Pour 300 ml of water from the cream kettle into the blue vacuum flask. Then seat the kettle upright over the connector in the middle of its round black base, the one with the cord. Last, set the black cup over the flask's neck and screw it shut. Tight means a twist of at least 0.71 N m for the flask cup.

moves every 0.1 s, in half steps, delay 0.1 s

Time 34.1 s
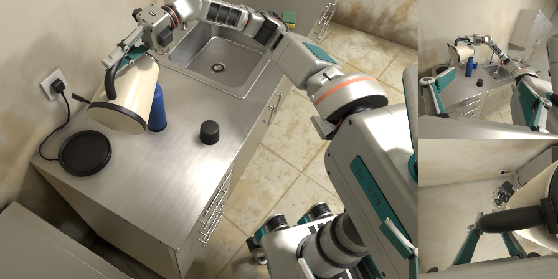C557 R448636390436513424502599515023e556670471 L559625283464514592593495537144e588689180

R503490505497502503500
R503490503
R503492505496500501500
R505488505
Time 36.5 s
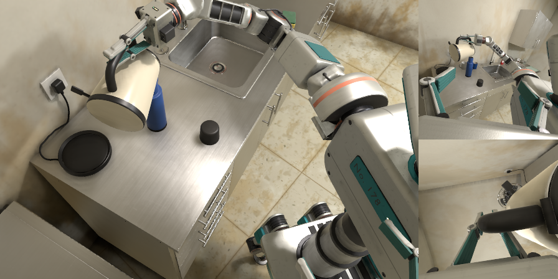C557 R449633394435506424500600508022e560670473 L559625283464514592593495537144e588689180

R503490503494500501500
R503492503
hold
hold
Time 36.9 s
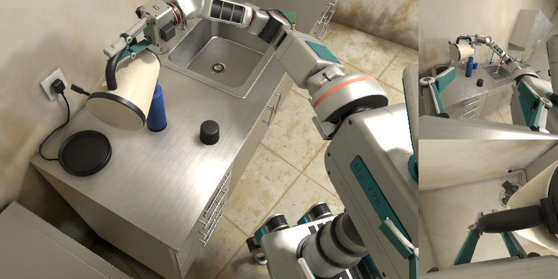C557 R450633395435504424500600506022e560670474 L559625283464514592593495537144e588689180

R502492502
hold
hold
R502494500497500503500
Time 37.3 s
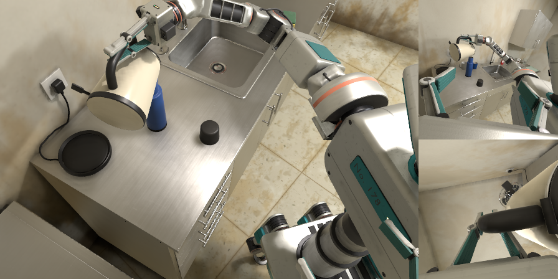C557 R450632395435504424500600506022e561670474 L559625283464514592593495537144e588689180

hold
R502496500498500500500
hold
hold
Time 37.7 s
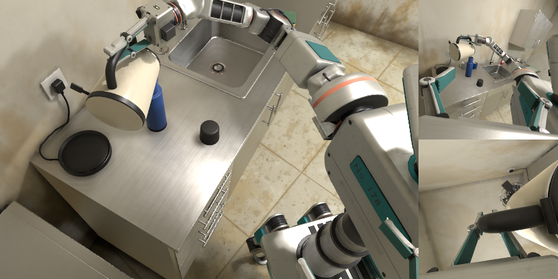C557 R450632395435503424499600505022e561670474 L559625283464514592593495537144e588689180

hold
hold
hold
hold
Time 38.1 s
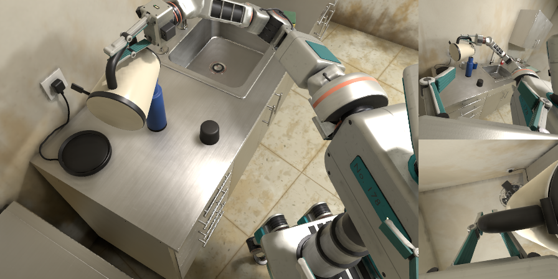C557 R450632395435504424500600505022e561670474 L559625283464514592593495537144e588689180

hold
hold
hold
hold
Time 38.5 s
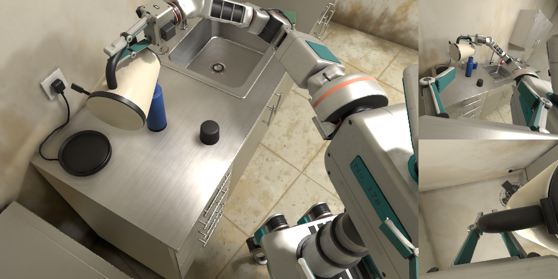C557 R450632395435504424500600505022e561670474 L559625283464514592593495537144e588689180

hold
hold
hold
hold
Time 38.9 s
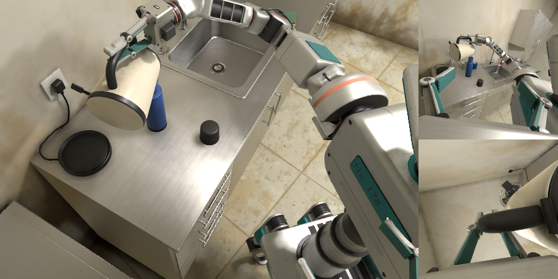C557 R450632395435504424500600505022e561670474 L559625283464514592593495537144e588689180

hold
R501498496500500500500
R500504490504500499500
R497512480512500497500
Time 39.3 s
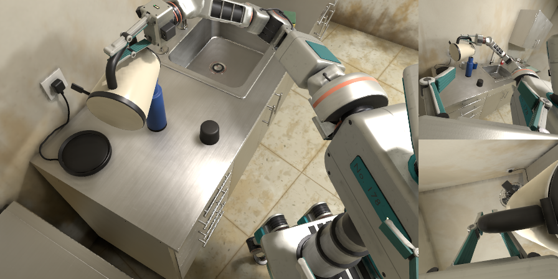C557 R450633395435504424500600505022e561670474 L559625283464514592593495537144e588689180

R496520472518500496500
R493528461523500495500
R492536455527498494500
R490540449531498493500
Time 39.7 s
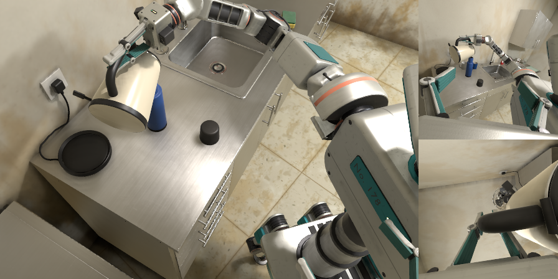C557 R449637391435515425503599517022e557670472 L559625283464514592593495537144e588689180

R488542449533500492500
R488542449533500492500e449484466
R488544449533500492500
R488544449535500492500
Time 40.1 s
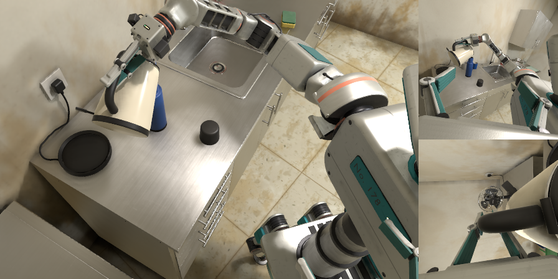C557 R447645382437533430508593537022e548669466 L559625283464514592593495537144e588689180

R488546447537500492500
R489548443539500491500
R489552441541500491500
R486554438541498491500
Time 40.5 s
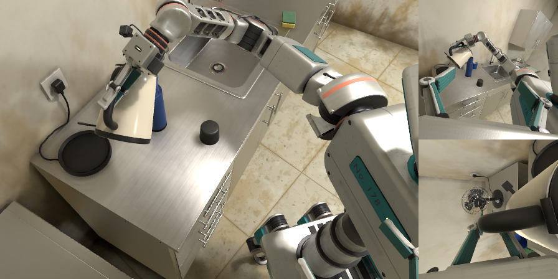C557 R444654373439551440513582556023e539666458 L559625283464514592593495537144e587689180

R481554437539496491500
R477554434537494493500
R472554431534490496500
R467554429533486499500
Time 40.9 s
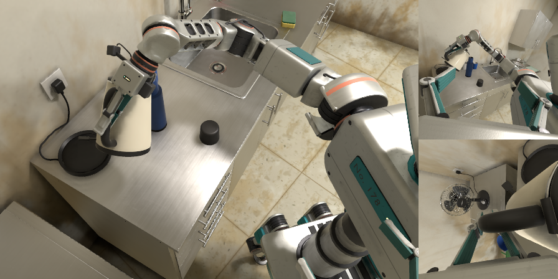C557 R441664362443567452516566574023e529661447 L559625283464514592593495537144e587689180

R461554429531482499500
R456558434531480499500
R452560441533480501500
R449564454533478501500
